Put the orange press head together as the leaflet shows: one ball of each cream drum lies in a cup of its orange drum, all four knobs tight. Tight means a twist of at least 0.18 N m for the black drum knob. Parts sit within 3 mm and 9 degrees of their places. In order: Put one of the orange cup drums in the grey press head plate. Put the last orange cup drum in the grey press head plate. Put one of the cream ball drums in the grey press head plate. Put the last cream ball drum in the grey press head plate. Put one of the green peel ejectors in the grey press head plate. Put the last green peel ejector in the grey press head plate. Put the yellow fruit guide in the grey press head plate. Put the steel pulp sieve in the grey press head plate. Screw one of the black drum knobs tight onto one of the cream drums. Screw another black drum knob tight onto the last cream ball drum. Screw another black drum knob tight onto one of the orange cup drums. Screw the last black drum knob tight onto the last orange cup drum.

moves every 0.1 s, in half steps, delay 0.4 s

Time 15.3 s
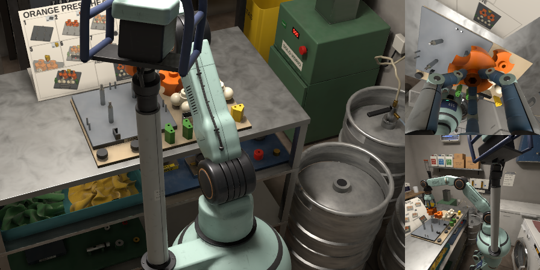C545 R462817664500600500594500533024t500481646i517510646m482511646e499746585

hold
R500500500
hold
hold
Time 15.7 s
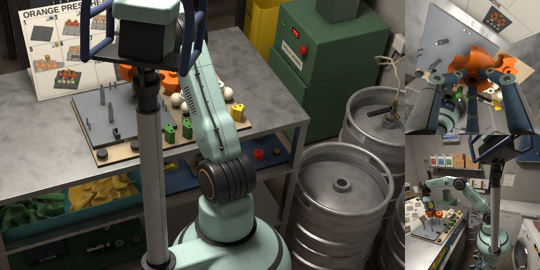C545 R459820662500600500593500538024t500481647i517510646m482511646e498746585

R499502497499500502500
R497504497
R497510497
R499516497
R501522498
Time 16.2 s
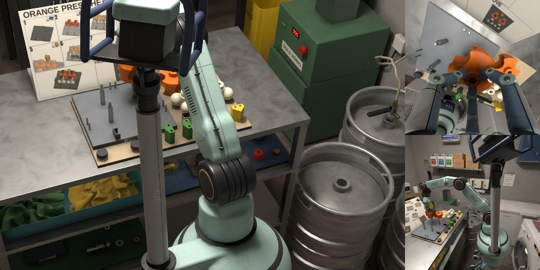C545 R459821662500600500593500537024t500481647i517510646m482511646e498746585

R501526498
R500530500
R500534500500498500500
R500540500
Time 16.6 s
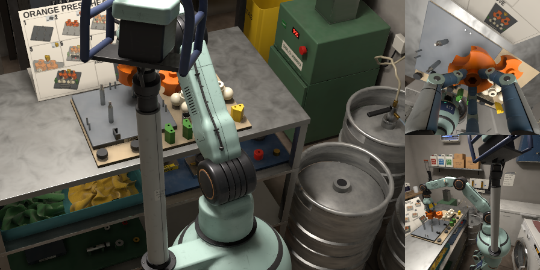C545 R459824661499600500593501537024t500481647i517510646m482511646e498746585

R500542500
R500542500
R500540500
R500536500
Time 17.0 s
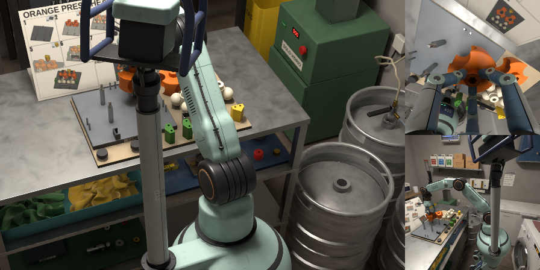C545 R459832661500600499592501538024t500481647i517510646m482511646e497747586

R500528500
R500518500
R500512500
R500508500
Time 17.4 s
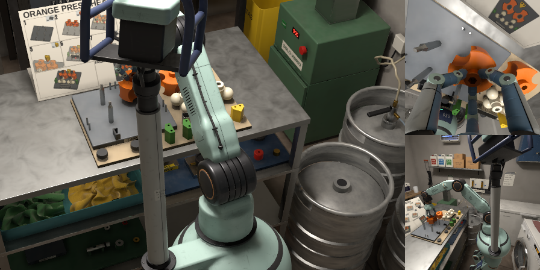C545 R459841661500600499592501538024t500481647i517510646m482511646e496750588

hold
hold
R500504500t500507497i493494496m508495496
Rt500499500i499500500m501500500
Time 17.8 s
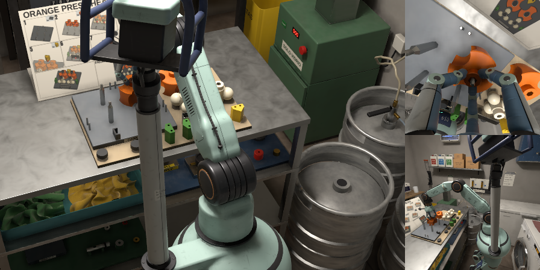C545 R459845661500600499592501538024t500481646i517510646m482511646e496751589

Rt500498500i502501500m498501500
Rt500496500i503502500m496502500
Rt500489500i509505500m491505500
Rt500487500i511506500m489506500
Rt500488500i511506500m489506500
Rt500492500i509505501m492504501
R501498498i505502501
R499488497t500505499i495497499m505497499
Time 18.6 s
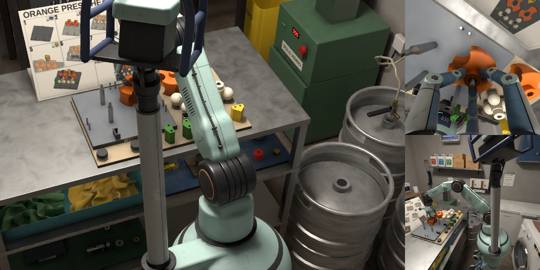C545 R459845661499600500592501538032t500476646i520512646m478513646e496751589

R500468500t500512498i486492497m513492497
R502446501t500516496i481489494m519489494
R513448506500496500500t500499501i502502501m499501501
R532468519500488500500m493504503
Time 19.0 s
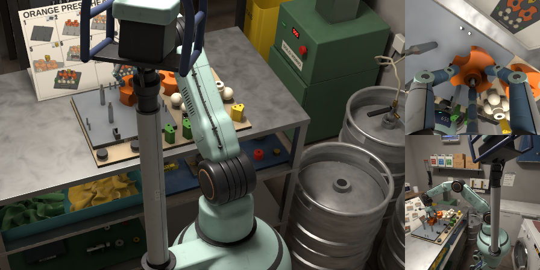C545 R459845661500600500592501538056t500464646i530517646m468518646e496751589

R552484533500480500500
R574496544500472500500
R589500551500466500500i502501501
R592502554501464498500
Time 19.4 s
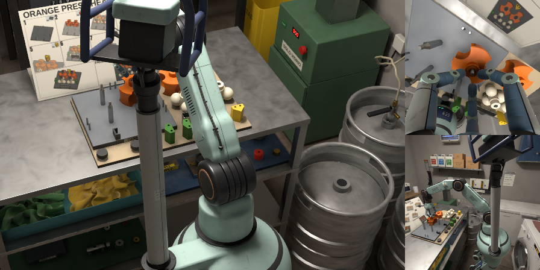C545 R460836661499600500592501539027t500476644i517510643m482510643e497748587

R583502549503468499500
R568502543503474499500
R545510529500482500500
R522524515500490500500
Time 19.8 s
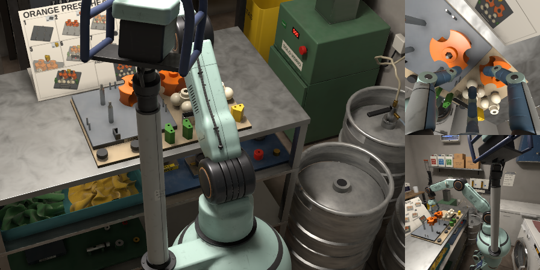C545 R475834670499600499582501557046t500469646i527516646m473515646e504750591

R506532506
R499528502
R498516499
R500508500
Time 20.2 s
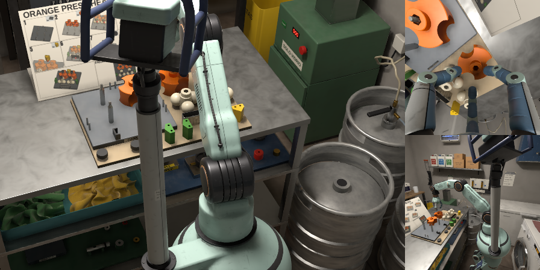C545 R490835680499600500569501572047t500469646i527516647m473515646e509754597

hold
hold
hold
R500502500
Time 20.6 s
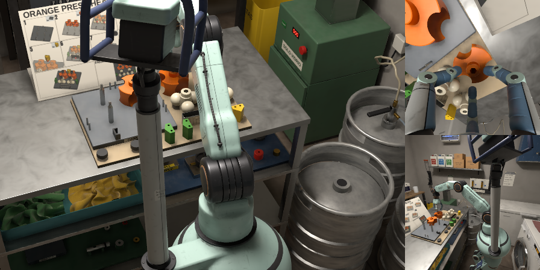C545 R491841680500600500568500573047t500469646i527516647m473516646e509756598

R502508501
R504518501
R506526502
R504530501
R502530501
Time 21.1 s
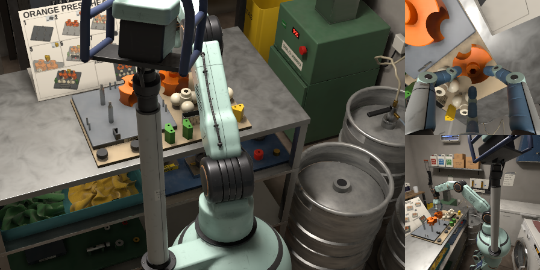C545 R491841681500600500568500573047t500469646i527516647m473516646e509756598

R500522500
R499512502
hold
hold
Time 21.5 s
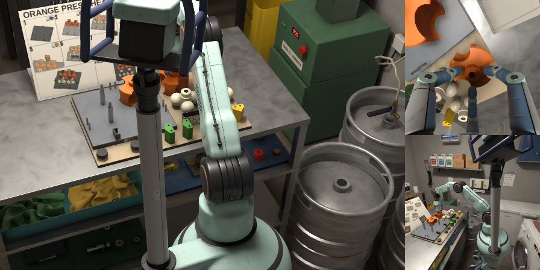C545 R492847681500600500568500573047t500469646i527516647m473516646e510758600

hold
Rt500504500i496497500m504498500
hold
Rt500504500i496497500m504498500
Rt500504500i495497500m504498500
Rt500504500i495497500m504498500
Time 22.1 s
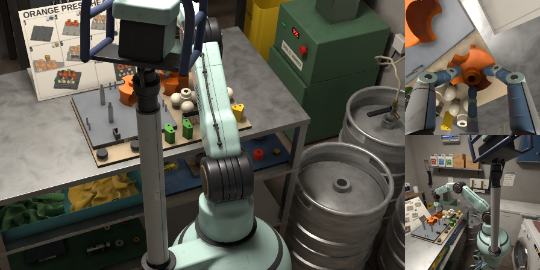C545 R492849681500600500568500573047t500469646i527516647m473516646e509759600

Rt500504500i495497500m504498500
Rt500504500i495497500m504497500
Rt500499500i495497500m504497500
Rt500499500i499500500m504497500
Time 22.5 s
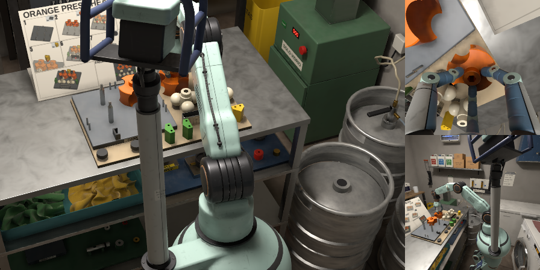C545 R492849681500600500568500573037t500473646i523513647m477513647e509759600

Rm504498500
Rt500503499i495497497m504498498
Rt500508497i489494495m508496495
Rt500509497i487493494m510495495
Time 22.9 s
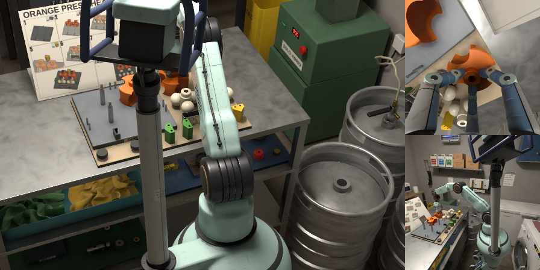C545 R491849681500600500568500573028t500476647i518510647m482510647e509759600

Rt500509497i486492494m511494495
R500496500m511494495
R500492500
R500480500
R500462500
R493442496t500510496i487492493m512494494
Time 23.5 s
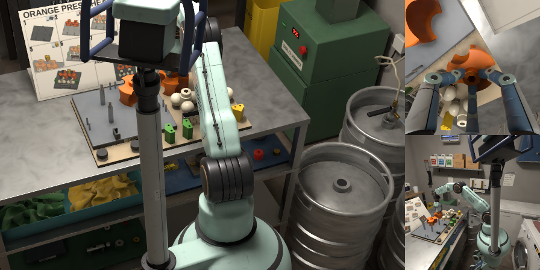C545 R492849681500600500568500573025t500477646i517510647m484509646e509759600

R483428488500504500500
R466422481500508500500t500511496i485491492m514494493
R448424473500510500500t500512495i483491491m515493492
R436430465498514499500t500513494i483490490m516492491
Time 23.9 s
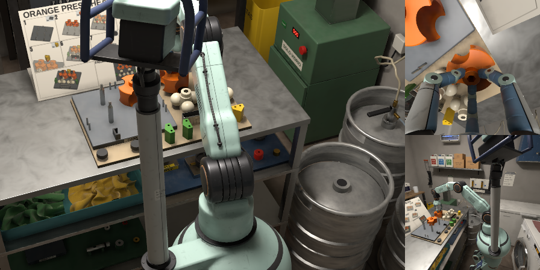C545 R491844681500600500568500573025t500477646i516510647m483509646e510758599

R428436462498516499500
R426452462500516500500t500512495
R426472462500516500500
R428488462500516500500
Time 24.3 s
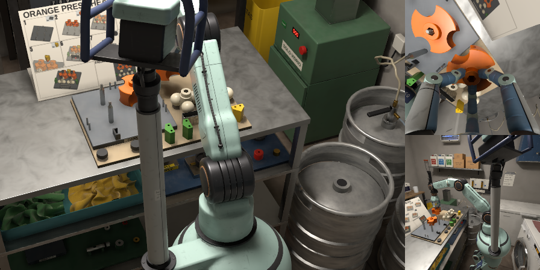C545 R482827676499600501573500569024t500478646i516510647m484509646e507752594

R426496462499516502500
R425500459499516502500
R427500460498516499500
R427502460498516499500
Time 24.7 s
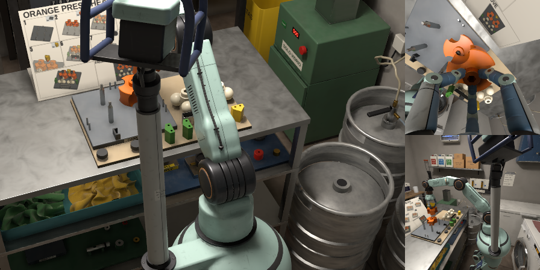C545 R466819668500600501581499559024t500478646i516510647m484509646e501748588

R430504463500516500500
R436504465499514502500
R445506470499512502500
R460506479500508500500
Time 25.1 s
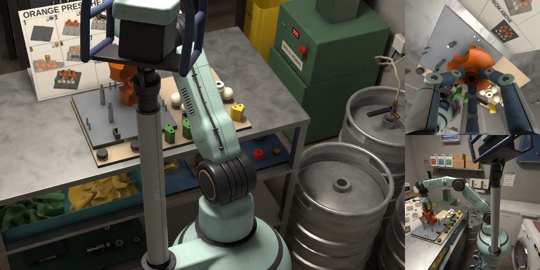C545 R450819659500600500587500549024t500478646i516510647m484509646e495747585

R476504488500506500500
R487504494
R496504499i482490490m516493492
hold
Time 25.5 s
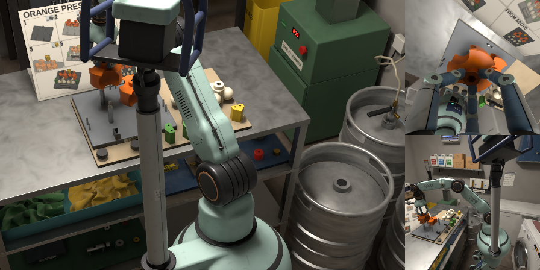C545 R437820652500600500592500540024t500478646i516510647m484509646e489749582

R502500501
hold
R500500500
hold
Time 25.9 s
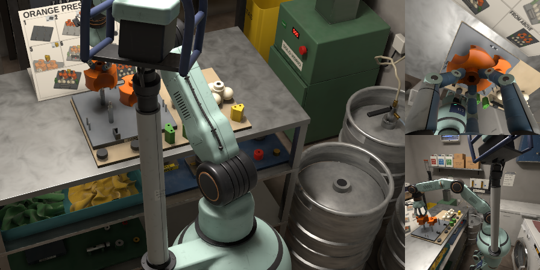C545 R434821651500600500593500538024t500478646i516510647m484509646e487749582

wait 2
R500500500501498503500
R500504500503498503500
R503508499
R500510500
R500516500
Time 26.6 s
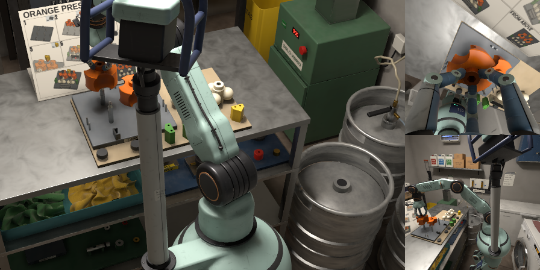C545 R434822651500600500592500538024t500478646i516510647m484509646e487750582

R500524500
R501530498
R501534498
R500540500
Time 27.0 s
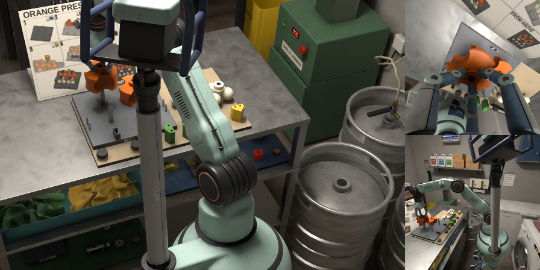C545 R434824651499600501592501539024t500478646i516510647m484509646e487749582

R499542502
R499540502
R500538500
R501534498
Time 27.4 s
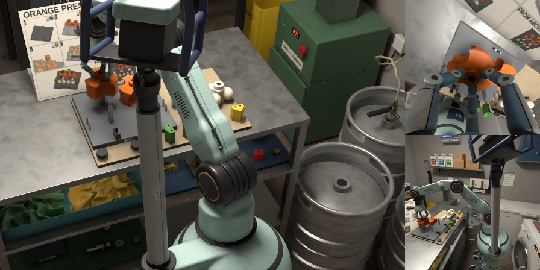C545 R434831651499600501592501539024t500478646i516510647m484509646e487750582

R501528498
R501520498
R500512500
R498506499
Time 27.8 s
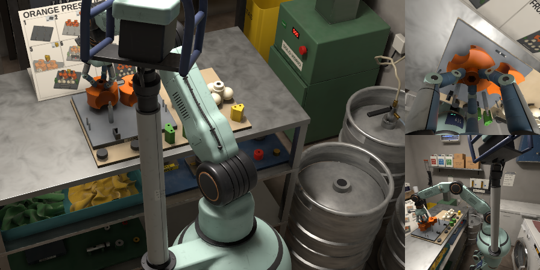C545 R434840651499600501592500539024t500478646i516510647m484509646e486752584

R498504499t499512495m516494493
hold
hold
hold
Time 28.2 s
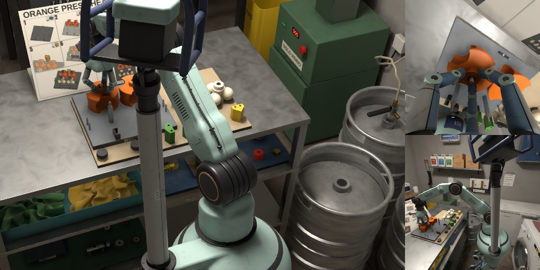C545 R434844651499600501592500539024t500478646i516510647m484509646e485753585

Rt500506498i491494496m508496497
Rt500499500i500499500m500499500
Rt500498500i502501500m498501500
Rt500496500i503502500m497502500
Rt500490500i510506499m490506499
Rt500492500i511505499
Rt500496500i507503499m493504500
hold
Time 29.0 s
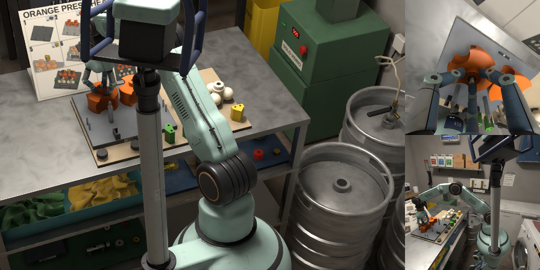C545 R434845651499600501592500539027t500476646i518511648m482510647e485753585

R500496500
R500486500
R502468501
R504448501
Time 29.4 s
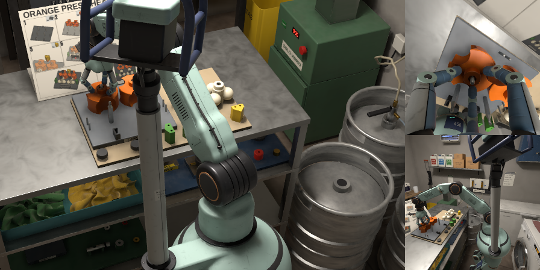C545 R434845651499600501592501539047t500468646i527516646m474515646e485753585

R516450503500498500500
R536472505500496500500
R562488509500496500500
R588496515500494500500
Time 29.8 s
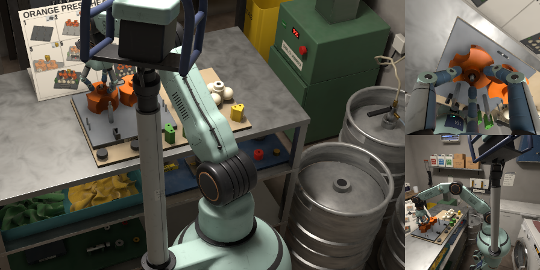C545 R434841651499600501592501539047t500468646i527516646m473516647e486752584

R601500518498492499500
R608502517499492497500
R606502515501492498500
R605500514501492498500
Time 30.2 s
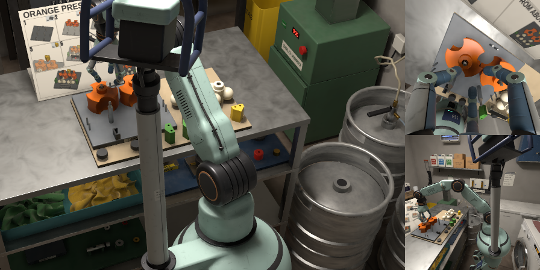C545 R442834652498600502591501541047t500468646i527516646m473516647e491747582

R601500513499492497500
R602500516498492499500
R606500517500492500500
R608498517501492498500
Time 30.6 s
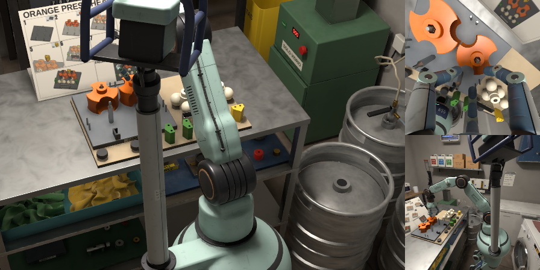C545 R465834656499600501589501546047t500469646i527516646m473516647e501741581

R603496518499492497500
R601496518499492497500
R601498518501492498500
R602498516501492498500
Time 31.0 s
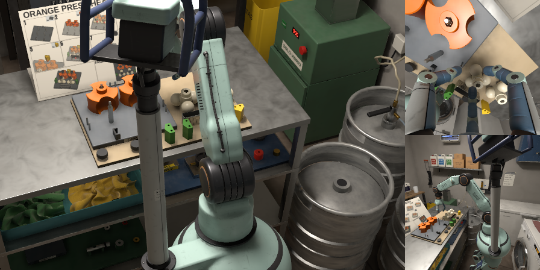C545 R488834659498600501586501552047t500469646i527516646m473516647e511738581

R594498513501494498500
R574500511501496498500
R548512507499496497500
R522530505
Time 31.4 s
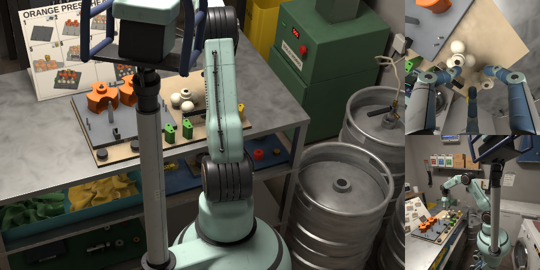C545 R511833663499600501582501557047t500469646i527516646m473516647e519738582

R508536502500500500500
R502530501
R502518501
R500506500
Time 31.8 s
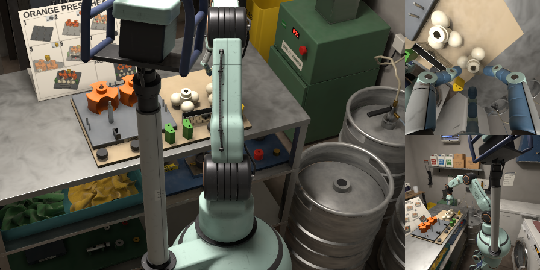C545 R528834665500600500580500560047t500469646i527516646m473516647e525739584

hold
hold
R501504498
R501510496
